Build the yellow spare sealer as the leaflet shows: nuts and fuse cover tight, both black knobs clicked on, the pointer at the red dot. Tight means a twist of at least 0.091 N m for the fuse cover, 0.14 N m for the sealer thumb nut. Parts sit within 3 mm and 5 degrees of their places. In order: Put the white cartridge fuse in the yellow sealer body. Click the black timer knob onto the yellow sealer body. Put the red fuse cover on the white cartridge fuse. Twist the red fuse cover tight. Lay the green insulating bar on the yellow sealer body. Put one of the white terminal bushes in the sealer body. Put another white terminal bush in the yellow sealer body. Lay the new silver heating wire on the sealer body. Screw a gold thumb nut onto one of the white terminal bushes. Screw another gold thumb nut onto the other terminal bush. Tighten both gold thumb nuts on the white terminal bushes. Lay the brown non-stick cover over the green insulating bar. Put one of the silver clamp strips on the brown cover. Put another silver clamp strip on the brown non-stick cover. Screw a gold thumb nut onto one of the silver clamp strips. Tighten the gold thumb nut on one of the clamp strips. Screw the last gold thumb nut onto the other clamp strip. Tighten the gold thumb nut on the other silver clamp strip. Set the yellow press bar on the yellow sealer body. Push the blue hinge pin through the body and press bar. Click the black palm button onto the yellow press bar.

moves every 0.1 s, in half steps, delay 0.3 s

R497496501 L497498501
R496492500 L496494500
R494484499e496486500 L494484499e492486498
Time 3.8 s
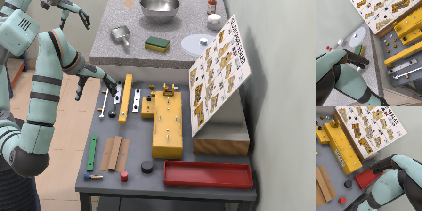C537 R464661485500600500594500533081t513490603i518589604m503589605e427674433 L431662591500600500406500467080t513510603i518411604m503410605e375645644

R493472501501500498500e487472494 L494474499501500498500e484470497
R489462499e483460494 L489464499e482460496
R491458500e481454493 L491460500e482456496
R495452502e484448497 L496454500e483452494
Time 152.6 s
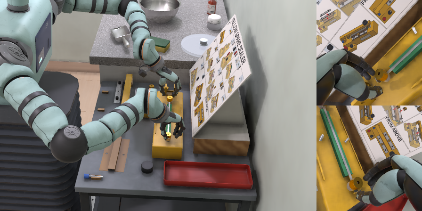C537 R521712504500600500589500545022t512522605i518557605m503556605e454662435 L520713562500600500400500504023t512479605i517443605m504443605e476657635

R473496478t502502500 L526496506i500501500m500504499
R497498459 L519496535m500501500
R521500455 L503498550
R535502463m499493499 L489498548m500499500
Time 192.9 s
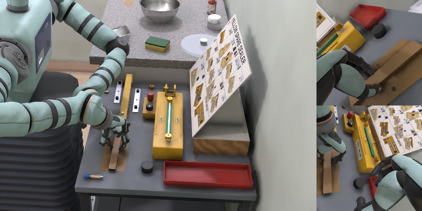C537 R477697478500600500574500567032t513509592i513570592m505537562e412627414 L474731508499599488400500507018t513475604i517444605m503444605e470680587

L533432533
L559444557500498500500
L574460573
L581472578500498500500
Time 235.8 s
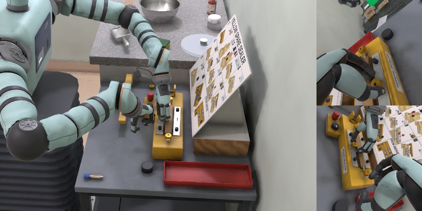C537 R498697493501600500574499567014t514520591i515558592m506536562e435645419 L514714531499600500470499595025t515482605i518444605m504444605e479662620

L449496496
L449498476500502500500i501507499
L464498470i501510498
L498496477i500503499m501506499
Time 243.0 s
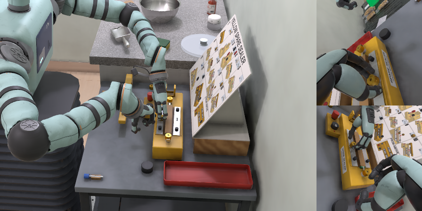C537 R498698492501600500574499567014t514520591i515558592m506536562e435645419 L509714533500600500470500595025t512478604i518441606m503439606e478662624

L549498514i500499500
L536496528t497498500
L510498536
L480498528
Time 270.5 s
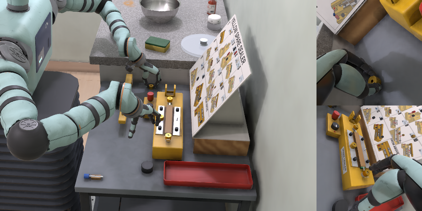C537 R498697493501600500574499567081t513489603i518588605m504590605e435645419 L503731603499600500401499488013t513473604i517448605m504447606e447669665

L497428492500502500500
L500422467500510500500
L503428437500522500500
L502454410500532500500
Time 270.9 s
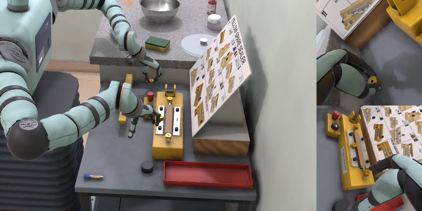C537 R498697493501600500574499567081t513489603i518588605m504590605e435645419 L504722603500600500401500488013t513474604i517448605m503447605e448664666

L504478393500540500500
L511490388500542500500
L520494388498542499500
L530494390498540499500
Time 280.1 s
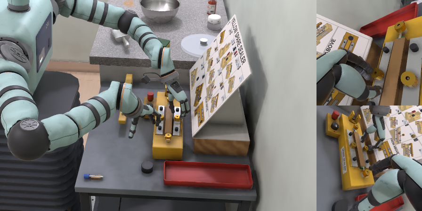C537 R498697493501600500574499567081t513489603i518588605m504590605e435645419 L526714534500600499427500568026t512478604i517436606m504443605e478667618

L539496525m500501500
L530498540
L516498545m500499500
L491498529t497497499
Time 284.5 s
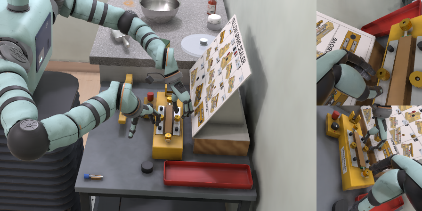C537 R498697493501600500574499567081t513489603i518588605m504590605e435645419 L529714535500600500427500568022t513478604i518444605m504444605e478667617

L507496470
L530498501i500501500
L537498529i500499501
L527498541e501490521
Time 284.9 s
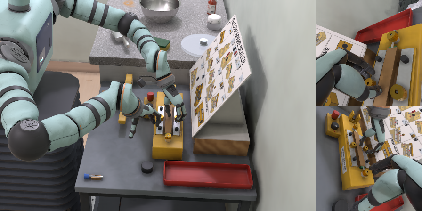C537 R498697493501600500574499567081t513489603i518588605m504590605e435645419 L523714529500600500427500568023t513478604i518443605m503441606e478668614

L513498544
L486500524t497498500
L463498503t499499500
L457496480
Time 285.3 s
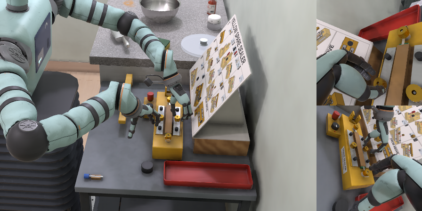C537 R497697493501600500574499567081t513489603i518588605m504590605e435645419 L529713532500600500427500568024t515480605i518443606m503443605e479666614

L459496461
L482496458i500509498
L509496471i500504499
L530496501i500501500
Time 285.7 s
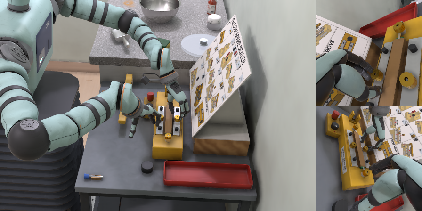C537 R498698493501600500574499567081t513489603i518588605m504590605e435645419 L525714533501600500427501568026t512478604i517436607m503442606e478667618

L537498529i500499500
L529498542
L514498544
L484498524
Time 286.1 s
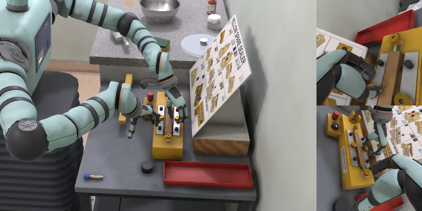C537 R497697492501600500574499567081t513489603i518588605m504590605e435645419 L526714528500600500427500568022t512478604i518444605m503443605e479667612

L460496501t500499500
L455496479
L460496459
L484496459i501509499
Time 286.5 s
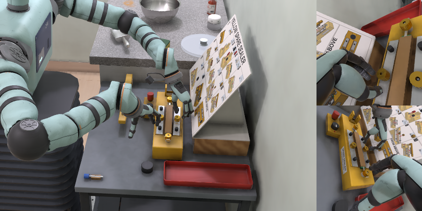C537 R498697493501600500574499567081t513489603i518588605m504590605e435645419 L529714535500600500427500568022t512478604i518443605m503443605e478666617

L511496472i500504500
L530496501i500501500
L537498529i500499500
L528498544
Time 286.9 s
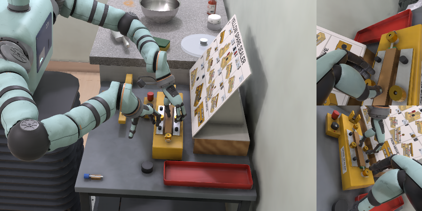C537 R498697493501600500574499567081t513489603i518588605m504590605e435645419 L523714528500600500427500568023t513478604i518443605m503441606e478667614

L514500546
L485500526t496497499
L462496502t499499500
L455496479
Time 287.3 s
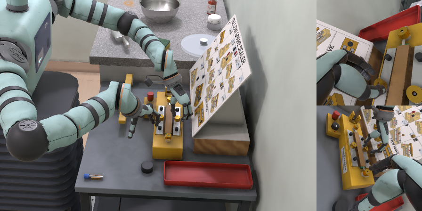C537 R497697493501600500574499567081t513489603i518588605m504590605e435645419 L530713532500600500427500568024t516480605i518443605m503443605e479666614

L459498461
L484500459i500509499
L510500469i500504500
L530496501i500501500
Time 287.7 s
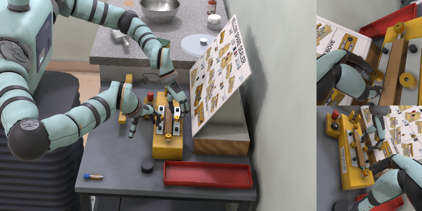C537 R498697493501600500574499567081t513489603i518588605m504590605e435645419 L525714533501600500427501568026t512478605i517436606m503442606e478667618

L537498529i500499500
L529498542
L514500544
L486500524t496497499
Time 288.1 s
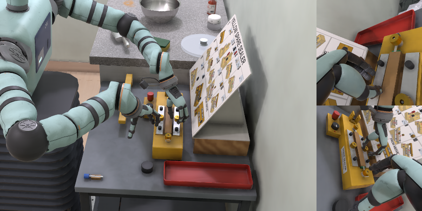C537 R497697492501600500574499567081t513489603i518588605m504590605e435645419 L526714528500600500427500568022t513478605i518444605m503443605e479667612

L462496502t499499500e499498517
L455494479
L459496461
L481496460i501508499
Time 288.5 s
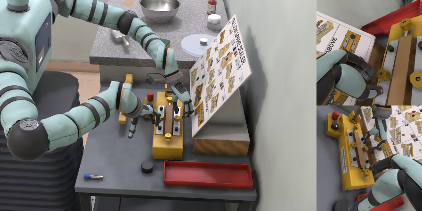C537 R498697493501600500574499567081t513489603i518588605m504590605e435645419 L529714535500600500427500568022t513478605i518443605m503443605e478667617

L509496471
L530496501i500501500
L537498529
L529498542
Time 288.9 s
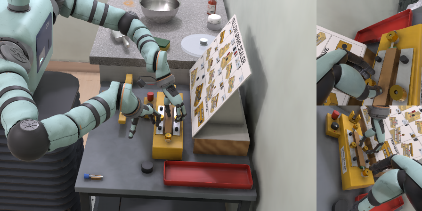C537 R498697493501600500574499567081t513489603i518588605m504590605e435645419 L523714529500600500427500568023t512478605i518443605m503441606e479667614

L516498545t496498499
L505500527t497498499
hold
L497496501
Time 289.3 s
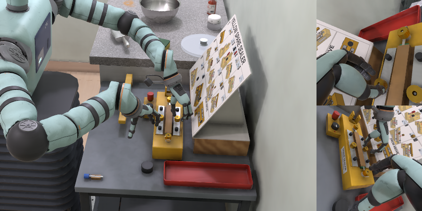C537 R497697493501600500574499567081t513489603i518588605m504590605e435645419 L530713532500600500427500568024t515480605i518444605m503443605e479666614

hold
L495496502
L477498502
L460498496502500501500
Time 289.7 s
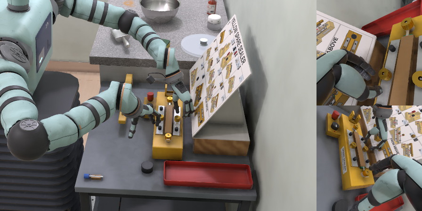C537 R498697493501600500574499567081t513489603i518588605m504590605e435645419 L531714535500600500427500568022t512478604i518444605m503443605e479666617

L457498480
L461500462
L482502458i501506499
L507502466
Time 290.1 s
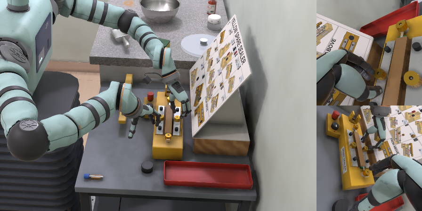C537 R498697493501600500574499567081t513489603i518588605m504590605e435645419 L527713535500600500427500568024t512478604i517439606m503443605e478666618

L529500498i500501500
L537498529i500499500
L528496544
L513496544498502499500
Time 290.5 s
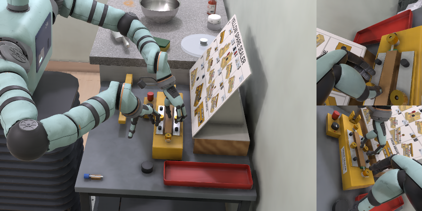C537 R497697493501600500574499567081t513489603i518588605m504590605e435645419 L524714527500600501427499568022t512478604i518444605m503443605e479667612

L492500512498516499500
L475500484500526500500
L478502481500518500500
L490506493500506500500
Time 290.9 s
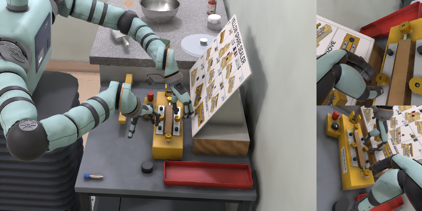C537 R498697493501600500574499567081t513489603i518588605m504590605e435645419 L530714534500600500428500569023t513479604i518443605m503443605e479666616

hold
Lt501500500
hold
hold
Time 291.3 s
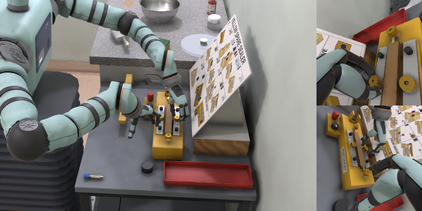C537 R498697492501600500574499567081t513489603i518588605m504590605e435645419 L527715531500600500437500577022t512478604i518443605m504443605e478667615

Lt501499500i500502500m500503500
L497498501t500496500i500504500m500505500
Lm500505500
Li500504500m500505500
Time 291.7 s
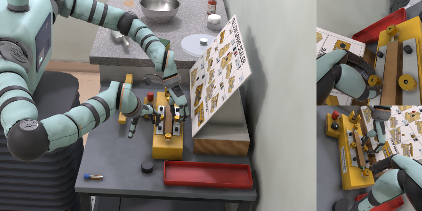C537 R498697493501600500574499567081t513489603i518588605m504590605e435645419 L527715531500600500437500577022t512478604i518443605m504443605e478667615

Lt500501500i499500500m500501500
Lt501492498i499505499m500502499
L496498503500502500500t502484494i499510496m500505497
L496496503500514500500t502478492i500514495m500507497
L497496501500528500500i500514495
L499496502500534500500i499514495m501507497
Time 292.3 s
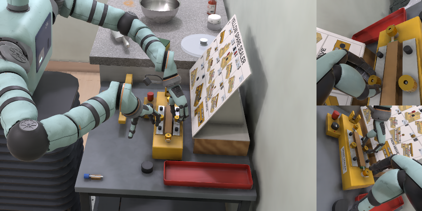C537 R498697493501600500574499567081t513489603i518588605m504590605e435645419 L527715531500600500437500577015t513475604i517446605m503448606e478667615

L499494502500534500500t501487496i499509497m501505498
L497494501498534499500
L497496501498534499500t498487496
L495496502500534500500
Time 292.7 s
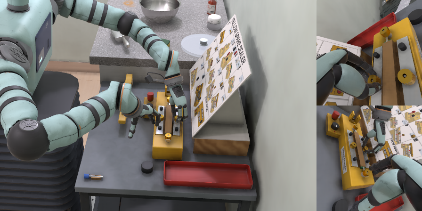C537 R498697493501600500574499567081t513489603i518588605m504590605e435645419 L527716531500600501451499587011t514472604i518448605m503449605e479667614

L495496502500534500500t497485495i499510497
L495496502500534500500t497485494i499511496m501505498
L495496502500534500500t497483493i499513495m501506497
L495496502500534500500t497481492i499514495m501507497
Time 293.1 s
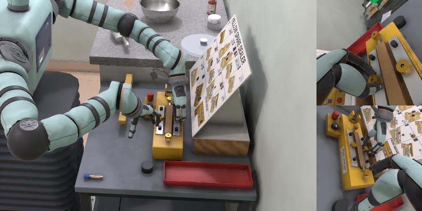C537 R498697493501600500574499567081t513489603i518588605m504590605e435645419 L527716531500600500475500597012t516473604i518447605m503449605e479667612

L495496502500534500500t496481492
L495496502500534500500
L495496502503532499500
L495496502503520499500
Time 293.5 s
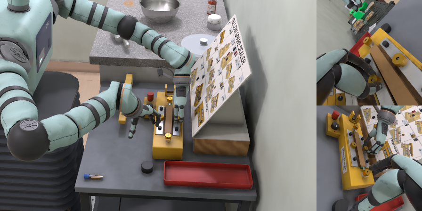C537 R498697493501600500574499567081t513489603i518588605m504590605e435645419 L527716532500600500500500600011t516472604i517447605m503449605e479668607

L495496502500508500500t495481493
L496496503500502500500
hold
Lt494480492
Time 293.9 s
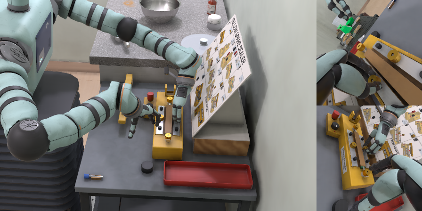C537 R498697493501600500574499567081t513489603i518588605m504590605e435645419 L527716531500600500521500598011t516472604i517448605m503449605e479666601

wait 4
Lt496490497i500506498m500504499
Lt500501500i500501500m500501500
Li500499500m500499500
Lt500501500i500498500m500498500
Lt499502500i500498500m500498500
Lt499502500i500497500m500497500
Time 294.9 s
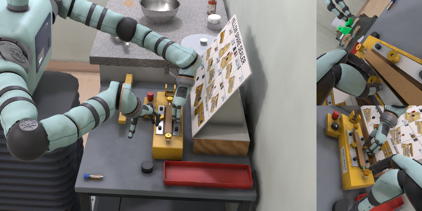C537 R498697493501600500574499567081t513489603i518588605m504590605e435645419 L527715531500600500522500598014t516474604i517447605m503448606e479666600

Lt499504500i500497500m500497500
Lm500497500
Lt499502500i500499500
Lt498501500i501500500
L497496501500492500500
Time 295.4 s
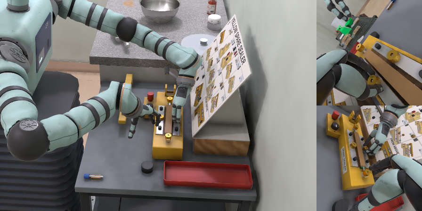C537 R498697493501600500574499567081t513489603i518588605m504590605e435645419 L527716532500600500522500597021t515477604i517443605m503444606e479666600

L497496501500478500500
L496498503500470500500
L496498503498468499500
L496496503498466499500e501498531
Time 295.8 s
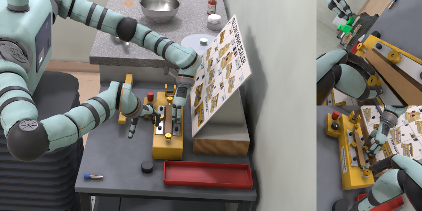C537 R498697493501600500574499567081t513489603i518588605m504590605e435645419 L527715531500600501518499598023t513479604i518443605m503443606e479666601

L496496503500466500500
L497496501500466500500
L497498501498466499500
L498498504498466499500
